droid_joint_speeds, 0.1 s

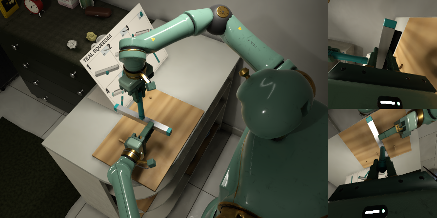R joints 122 17 -103 82 -101 106 -140, 519 -64 288, 0 1 -100, 21 98 1, 20. L joints 43 25 -51 89 140 -53 20, 473 -46 144, 0 -100 -1, 0 1 -100, 25. Torso joints 301. Base. Camera 131 428 1090, 29 -49 -82, -88 -48 -2

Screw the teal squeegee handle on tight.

[-0.13, 0.03, 0.17, 0.05, -0.20, 0.11, 1.26, 1.00, -0.02, -0.01, 0.01, -0.03, 0.01, -0.02, -0.02, 1.00, 0.010, 0.000, 0.000, 0.00]
